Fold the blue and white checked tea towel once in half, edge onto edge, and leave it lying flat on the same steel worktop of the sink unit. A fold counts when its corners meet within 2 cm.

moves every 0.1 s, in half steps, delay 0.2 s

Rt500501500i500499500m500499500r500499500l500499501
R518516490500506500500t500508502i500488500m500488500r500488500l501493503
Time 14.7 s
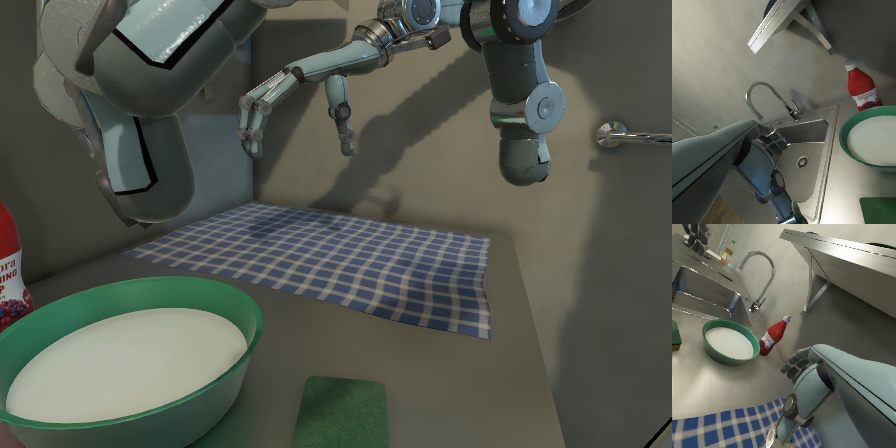C517 R490515382500600500411500455108t516523626i525655627m507655627r489656622l472656603e589450430 L506504282500600500589500545108t516477626i525345627m507345627r489344622l472344603e591472243

R546540476500516500500t500510502i500488500l500491503
R564554466500522500500t500510500i500488500m500488500r500488500l500488501
R568556463500522502500t500512500i500488500m500488500r500488500l500489499 L504498499
R568558463500522500500t500510500i500488500m500488500r500488500l500489499
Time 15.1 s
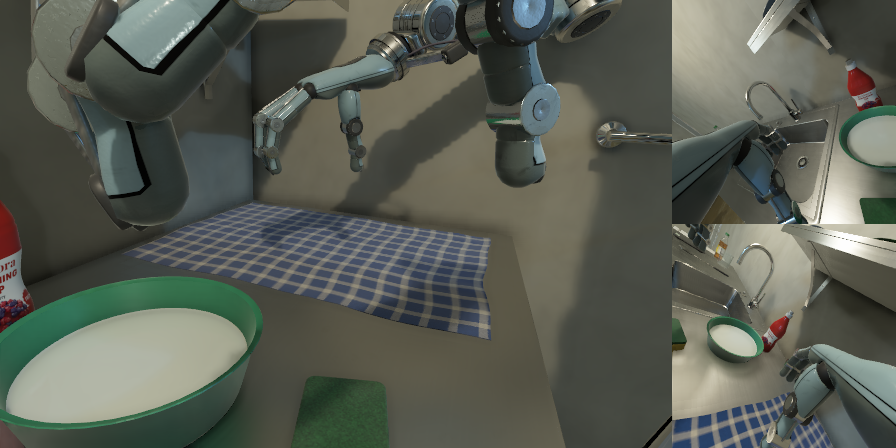C517 R498522378500600500406500465094t516533628i525642627m507643627r489643622l473645607e599463424 L506504282500600500589500545108t516477626i525345627m507345627r489344622l472344603e591472243

R566560463500522500500t500508499i500488500m500488500r500488500l500489500
R566558465500522500500t500506499i500488500m500488500r500488500l500488500
R568558465502524500500t500505499i500488500m500488500r500488500l500488500
R549542473502516500500t500510500i500495500m500490500r500495500l500495500
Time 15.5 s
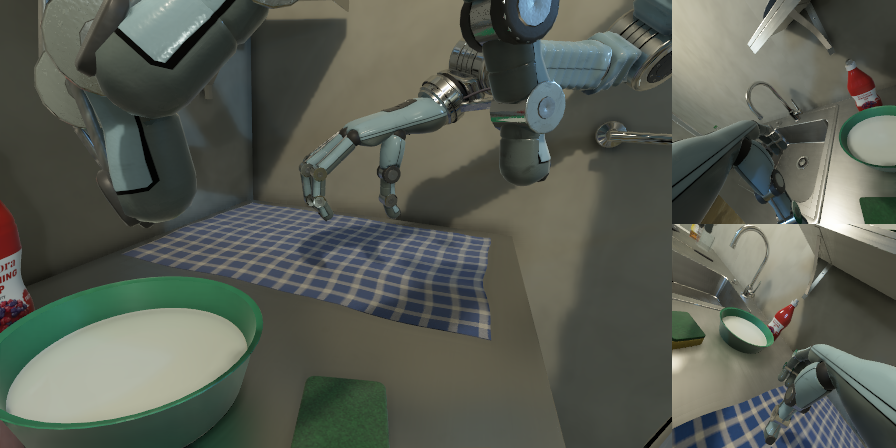C517 R513536370500600499402500481068t516542628i525626627m506627627r489627622l473629606e619479406 L506504282500600500589500545108t516477626i525345627m507345627r489344622l472344603e591472243

R522518487500506500500t500511500i500495500m500495500r500495500l500495500
R503506497t500512500i500496500m500497500r500496500
Rt500504500i500499500m500499500
Rt500503500i500497500m500498500
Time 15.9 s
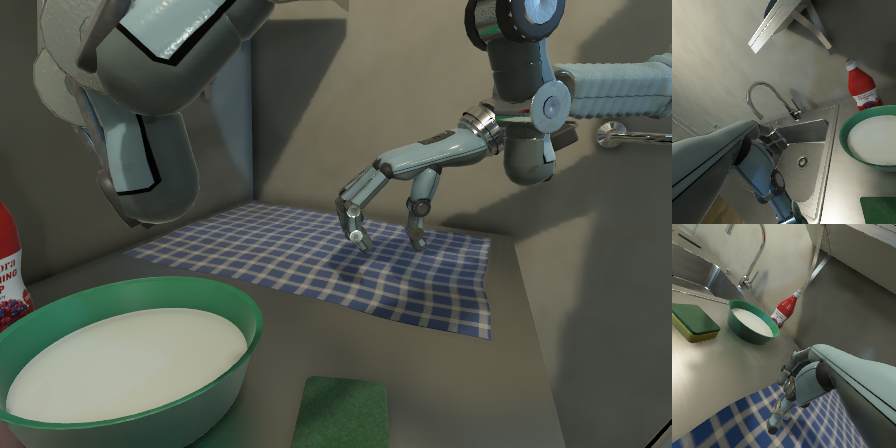C517 R519541366499600500401499489047t516554628i525618627m506617627r489619622l473621606e627483395 L506504282500600500589500545108t516477626i525345627m507345627r489344622l472344603e591472243

Rt500504499i500499500m500499500
hold
Rt500504499
Rt500503500i500497500m500499500e491494516
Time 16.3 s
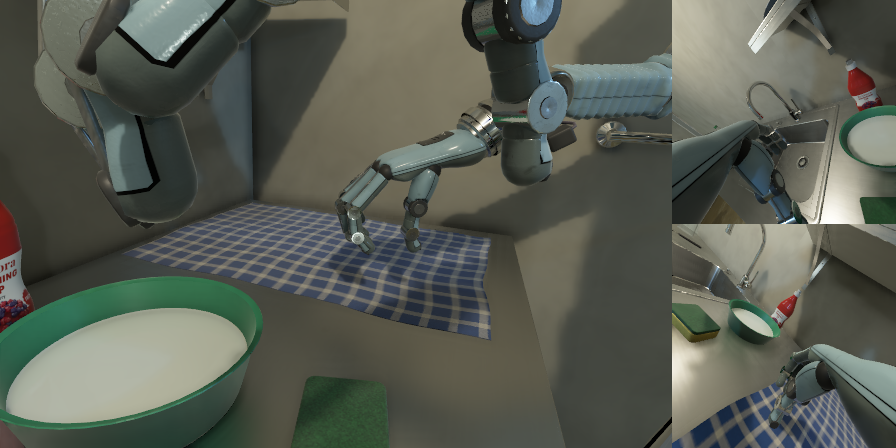C517 R519541366500600500401500489041t516559627i525616627m506616627r489617622l473620606e627483395 L506504282500600500589500545108t516477626i525345627m507345627r489344622l472344603e591472243

Rt500501500i500501500m500501500e479480545
Ri500501500m500501500e466470562
Rt500499500e459466566
Re452464563
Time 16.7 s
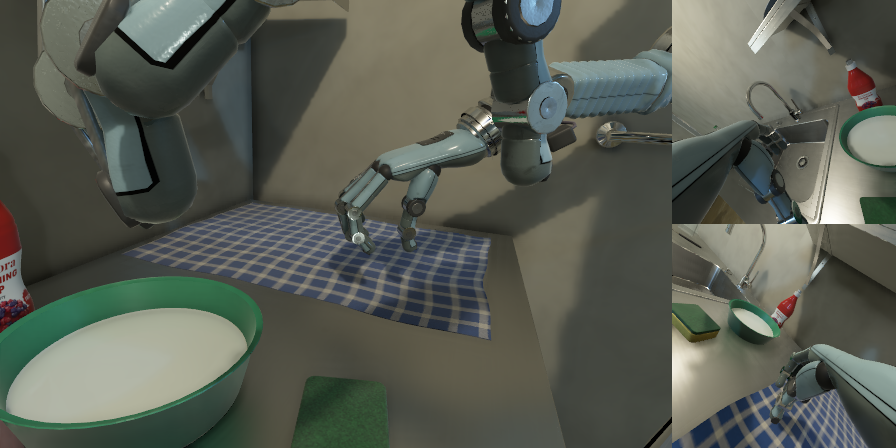C517 R519541366500600500401500489037t516563627i525616627m506616627r489617622l473620606e625481400 L506504282500600500589500545108t516477626i525345627m507345627r489344622l472344603e591472243

Re449462558
Re444460553
R503502497500502500500e446462544
R532514485500514498500
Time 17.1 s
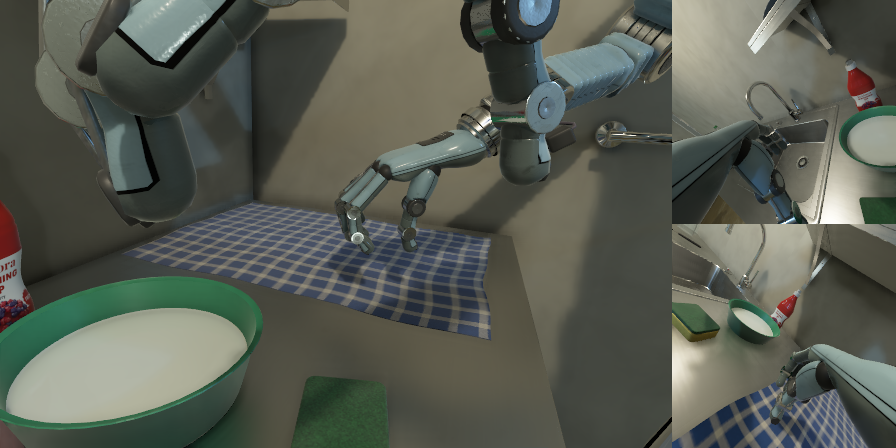C517 R519541366500600500401500489038t516562627i525616627m506617627r489617622l473620606e616473414 L506504282500600500589500545108t516477626i525345627m507345627r489344622l472344603e591472243

R565528472500526498500e566542445
R584534461500534500500e594552416
R585536459500536500500 L503498497
R582538462500534500500
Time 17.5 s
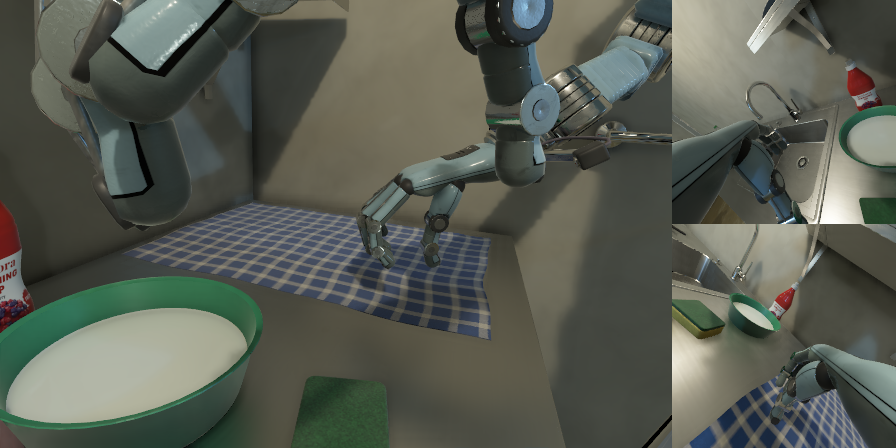C517 R528545362500600500400500503039t516562627i525616627m506617627r489617622l473620606e616474413 L506504282500600500589500545108t516477626i525345627m507345627r489344622l472344603e591472243

R576536463500532500500e569520413
R550524477500522500500e535510452
R519508492
hold
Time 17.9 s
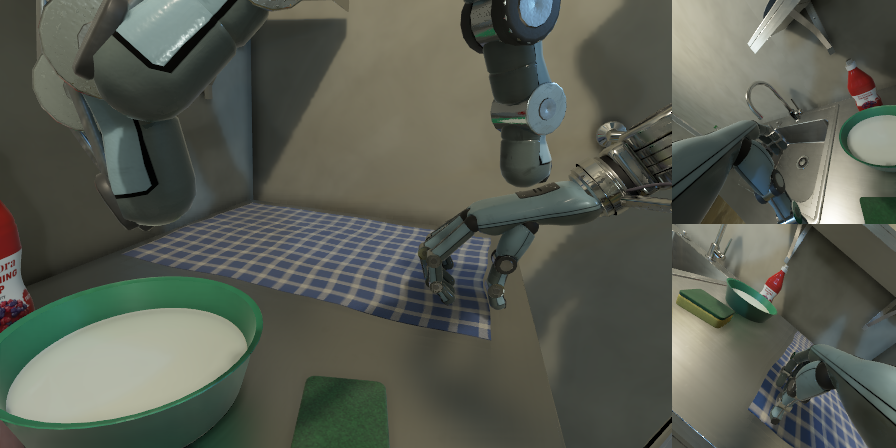C517 R546553354499600500404499529039t516562627i525616627m506617627r489617622l473620606e637481390 L506504281500600500589500545108t516477626i525345627m507345627r489344622l472344603e591472243

hold
R500516500
R502532498
R502532498
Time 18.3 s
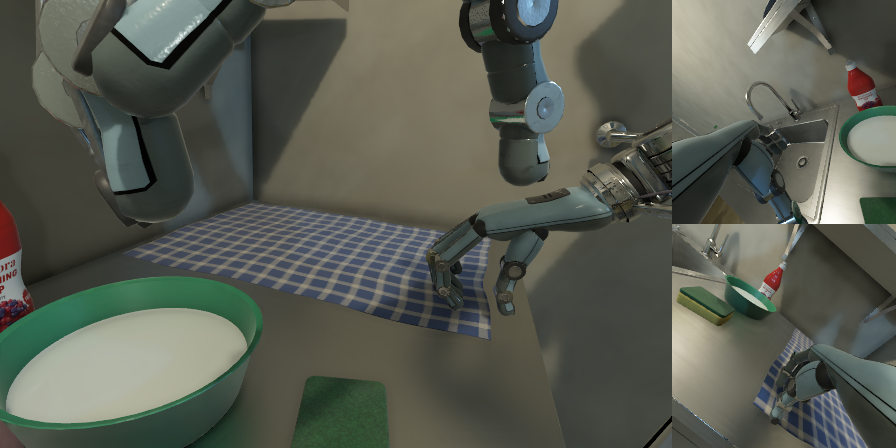C517 R546554354499600500404499529039t516562627i525616627m506617627r489617622l473620606e637481390 L506504282500600500589500545108t516477626i525345627m507345627r489344622l472344603e591472243

R500522500
hold
hold
R502512500
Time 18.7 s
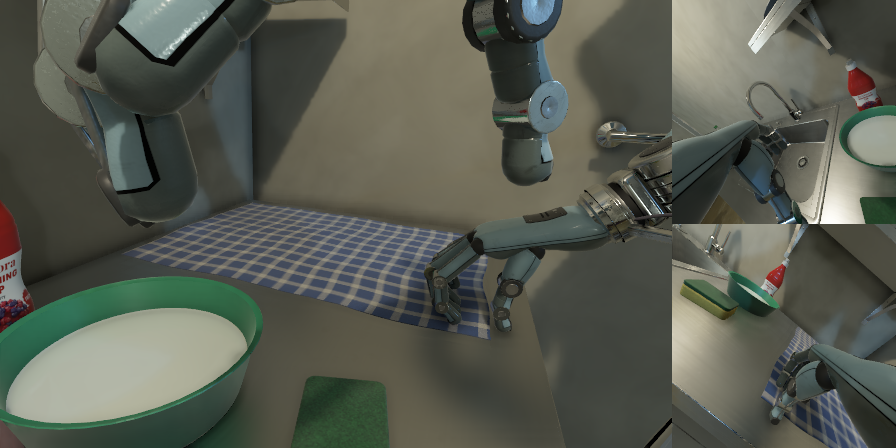C517 R546558353498600500404499529038t516562627i525615626m506616627r489617622l473620606e636482388 L506504282500600500589500545108t516477626i525345627m507345627r489344622l472344603e591472243

hold
R502510500t500505499i500495501m500495501r500495500l500495500
R502508502
R502504502t500505500r500495500l500495500
Rt500504502i500495501m500495501r500495500l500495500
Rt500505500i500495501m500495500r500495500l500495500
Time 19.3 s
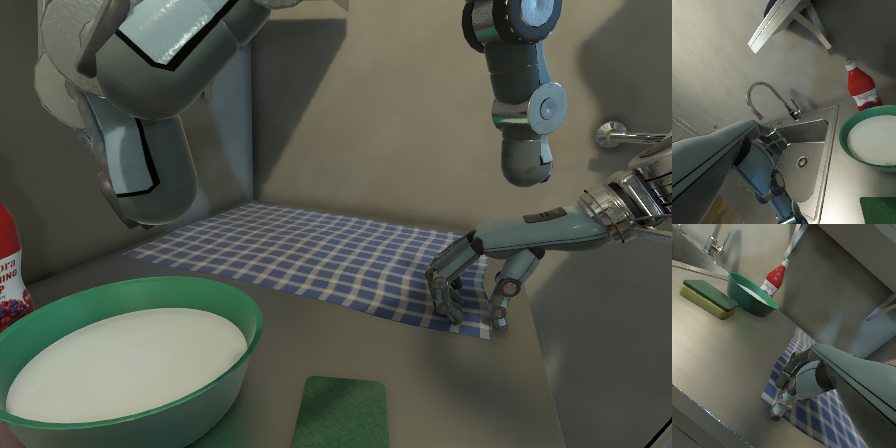C517 R546558353498600500404498529030t516566626i525612627m506612627r489613622l473615606e636483388 L506504282500600500589500545108t516477626i525345627m507345627r489344622l472344603e591472243

Rt500506499m500495500r500495500l500495500
Ri500495500m500495500r500495500l500495500
Ri500495500m500495500r500495500l500495500
Rm500495500r500495500l500495500
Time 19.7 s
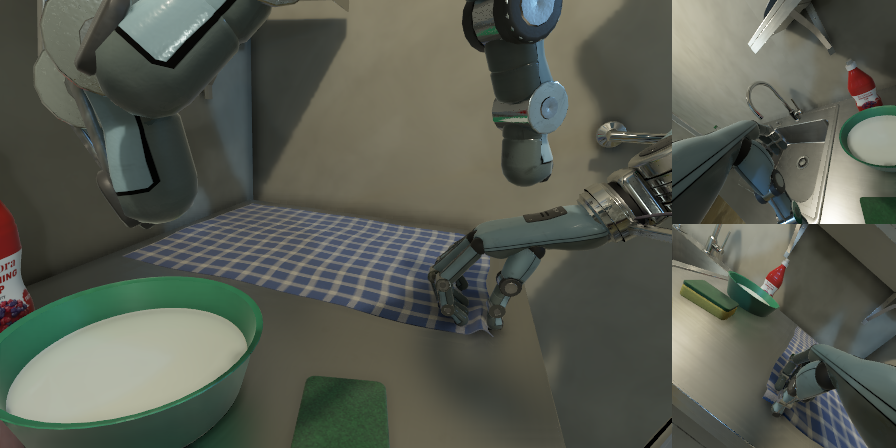C517 R546558353499600500404499529017t517573627i525607627m506606627r489606623l473608606e636482388 L506504282500600500589500545108t516477626i525345627m507345627r489344622l472344603e591472243

Ri500496501m500495500r500495500l500495500
Ri500496501m500495500r500495500l500495500
R500506500502500498500t500505499i500495500m500495500r500495500l500495500
Rt500505500i500495500m500495500r500495500l500495500
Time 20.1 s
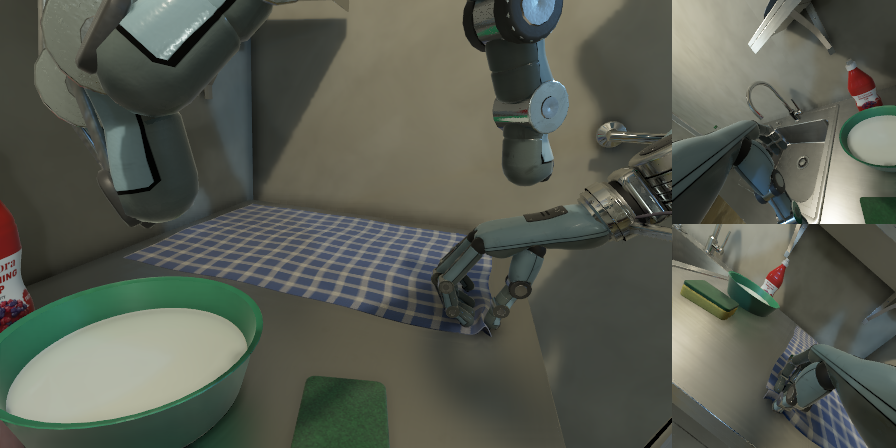C517 R546558353499600500404499529010t516575626i525602627m506600627r489600623l473603606e636482388 L506504282500600500589500545108t516477626i525345627m507345627r489344622l472344603e591472243

Ri500495500m500495500r500495500l500495500
Rt500499500i500495500m500495500r500495500l500495500
Rt500507498i500495500m500495500r500496500l500496500
R498504502t500502499i500495500m500495500r500497500
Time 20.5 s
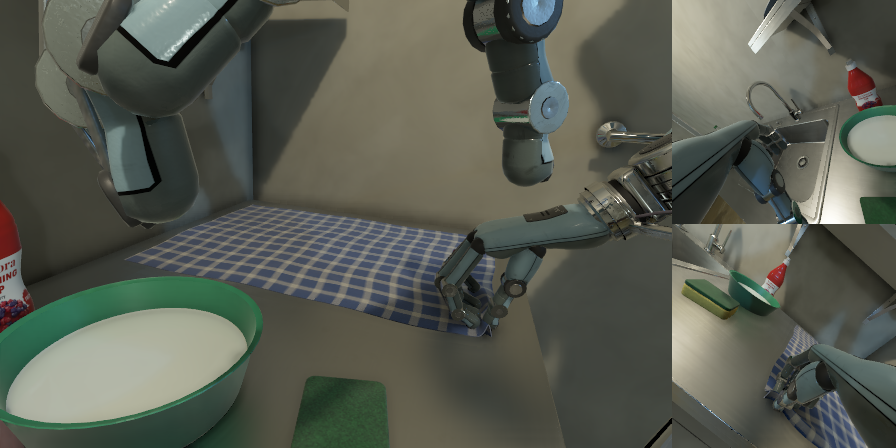C517 R546558353500600500404500529001t516578627i525596627m506595627r489594623l472596606e636482388 L506504282500600500589500545108t516477626i525345627m507345627r489344622l472344603e591472243

R493490506i500499500m500499499
R481476508t501507498i499498500m500498499
R464458514t501512497i499494499m500495499
R453446518t501513496i498493499m500494499e469500527
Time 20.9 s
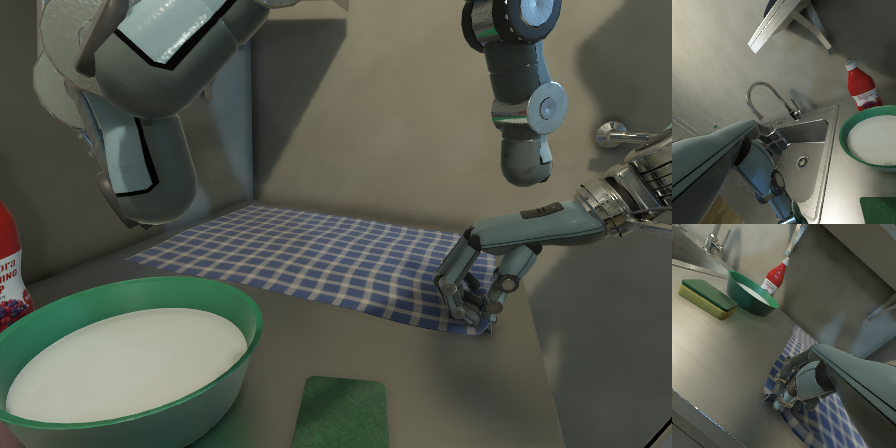C517 R544556354500600500404500529000t516577627i525594627m507593628r489590622l472593606e635483389 L506504282500600500589500545108t516477626i525345627m507345627r489344622l472344603e591472243

R441444521e458502532
R432446525e449506529
R428452526i499494498e442506527
R426456526e438506526
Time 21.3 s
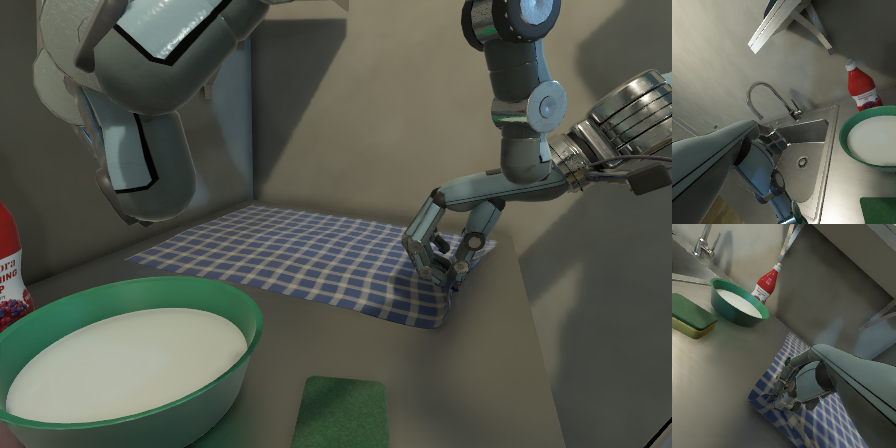C517 R533546358500600500404500529000t516579627i525592628m508593628r489590622l472593606e629483394 L506504282500600500589500545108t516477626i525345627m507345627r489344622l472344603e591472243

R422462529500500502500e435504522
R418468530
R417476530501500504500
R418480530502500508500
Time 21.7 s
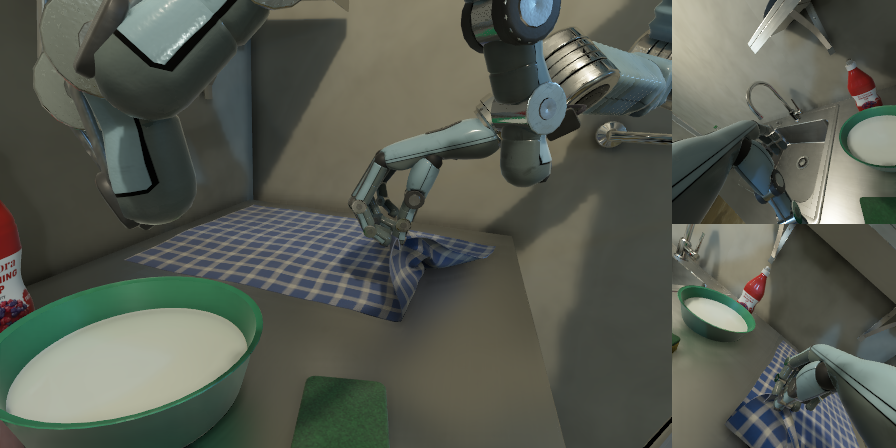C517 R517537365500600500404500529000t516579627i525592628m508593628r489590622l472593606e615484400 L506504282500600500589500545108t516477626i525345627m507345627r489344622l472344603e591472243

R418484530504500507500
R417486530504500507500
R417488530502500508500e439492509
R417488532502500508500
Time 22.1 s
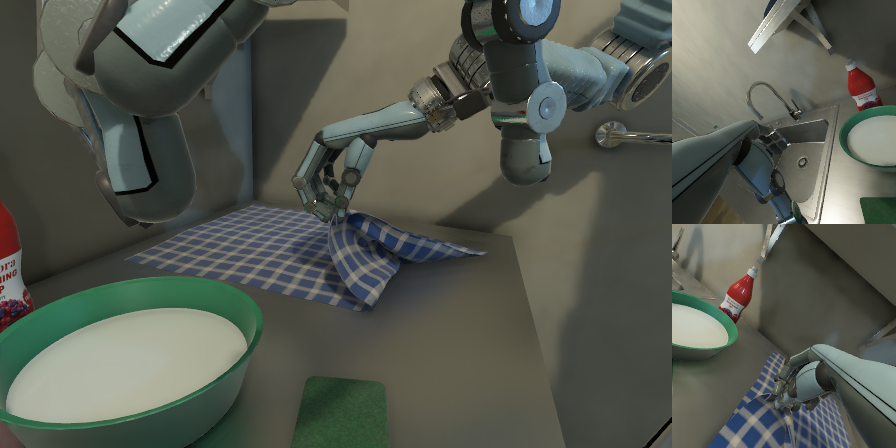C517 R495532373496600502404495529000t516579626i525592628m508593629r489590622l472593606e598484403 L506504282500600500589500545108t516477626i525345627m507345627r489344622l472344603e591472243

R417488532502500508500
R418490530502500508500
R418492530502500508500
R417492530502500508500
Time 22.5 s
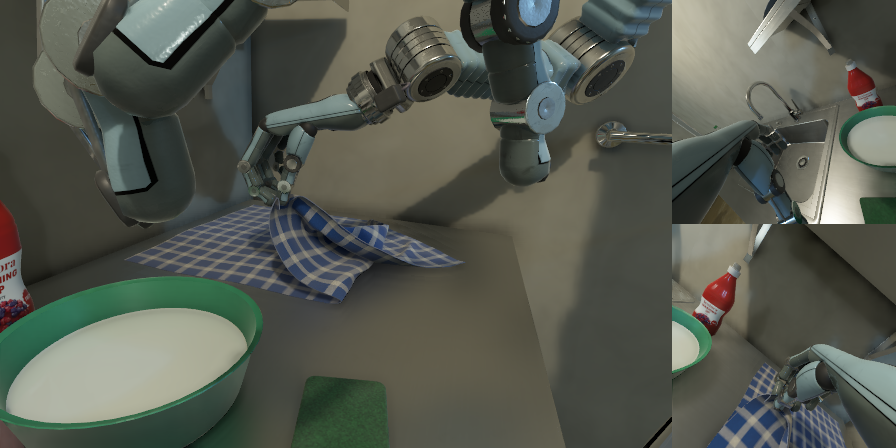C517 R477530380491600503405490528000t516579626i525592628m508593629r489590622l472593606e585482403 L506504282500600500589500545108t516477626i525345627m507345627r489344622l472344603e591472243

R417492530504500507500
R417494530504500507500
R417494530502500508500
R424496529502502508500
